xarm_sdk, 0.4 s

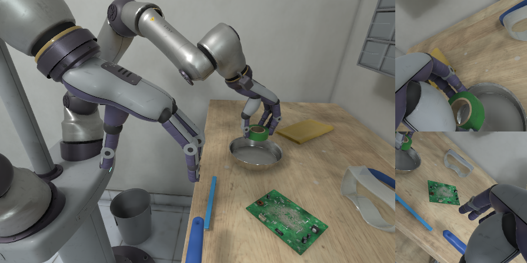R 381 -278 188, 0 0 -100, 100 2 0, 106, tips 16 -12 136, 28 115 137, 5 116 138, -18 116 134. L 615 -21 100, 0 0 -100, -94 -34 0, 53, tips 16 -17 137, 26 -85 138, 5 -87 138, -14 -79 134. Camera 453 -533 372, 0 88 -47, 100 0 0
right.set_servo_cartesian([381.5, -278.5, 188.0, -179.7, 0.1, 91.2])
right.set_gripper_position(850)
right.move_thumb(16.4, -12.2, 135.7)
right.move_index(28.4, 114.7, 137.3)
right.move_middle(5.5, 115.8, 137.9)
right.move_ring(-17.6, 115.8, 133.9)
left.set_servo_cartesian([615.4, -20.9, 99.7, -180.0, 0.0, -69.9])
left.set_gripper_position(424)
left.move_thumb(16.3, -16.7, 136.7)
left.move_index(25.5, -84.6, 138.2)
left.move_middle(5.5, -87.0, 137.9)
left.move_ring(-14.3, -79.0, 134.2)

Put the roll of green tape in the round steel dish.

right.set_servo_cartesian([381.4, -278.3, 188.1, -179.7, 0.0, 91.2])
left.set_servo_cartesian([614.1, -24.7, 83.3, -179.9, -0.1, -69.9])
left.set_gripper_position(304)
left.move_thumb(17.5, -36.3, 133.5)
left.move_index(24.6, -71.2, 136.2)
left.move_middle(5.5, -77.4, 135.7)
left.move_ring(-14.5, -78.8, 134.2)
